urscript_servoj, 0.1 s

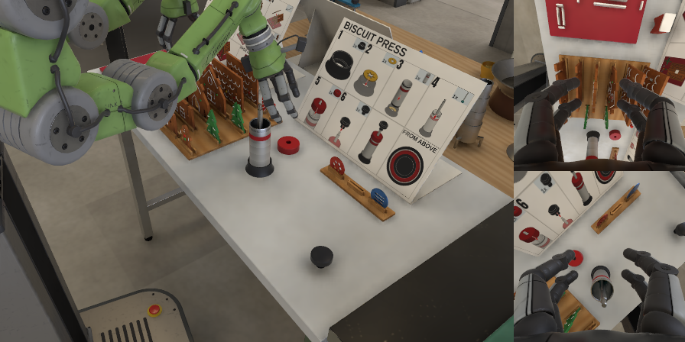R joints -36 -9 70 47 116 122 -72, 522 6 188, 33 -21 -92, -50 -86 2, 70, tips 19 -43 147, 18 43 147, -18 43 147, -18 -43 147. L joints 31 -30 82 61 60 -148 -135, 396 383 185, 0 0 -100, 97 26 0, 57, tips 19 37 147, 18 -36 146, -18 -36 147, -18 37 146. Torso joints 808. Base. Camera 116 -767 735, 30 70 -65, 92 -40 0
servoj([-0.6206, -0.1523, 1.2140, 0.8288, 2.0253, 2.1317, -1.2521]) # right
rq_move(113) # right
set_thumb([0.019, -0.043, 0.147]) # right
set_index([0.018, 0.043, 0.147]) # right
set_middle([-0.018, 0.043, 0.147]) # right
set_ring([-0.018, -0.043, 0.147]) # right
servoj([0.5323, -0.5283, 1.4257, 1.0703, 1.0493, -2.5765, -2.3630]) # left
rq_move(140) # left
set_thumb([0.019, 0.037, 0.147]) # left
set_index([0.018, -0.036, 0.146]) # left
set_middle([-0.018, -0.036, 0.147]) # left
set_ring([-0.018, 0.037, 0.146]) # left
set_torso([0.808])
set_base([0.000, 0.000, 0.0000])

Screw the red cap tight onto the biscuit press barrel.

servoj([-0.5081, 0.0245, 1.0476, 0.7209, 2.3246, 1.9568, -1.4736]) # right
set_thumb([0.019, -0.043, 0.146]) # right
set_index([0.018, 0.043, 0.146]) # right
set_middle([-0.018, 0.044, 0.146]) # right
servoj([0.5340, -0.5259, 1.4242, 1.0688, 1.0492, -2.5763, -2.3648]) # left
set_thumb([0.018, 0.037, 0.146]) # left
set_index([0.018, -0.037, 0.146]) # left
set_ring([-0.018, 0.037, 0.147]) # left
set_base([0.000, 0.000, 0.0001])
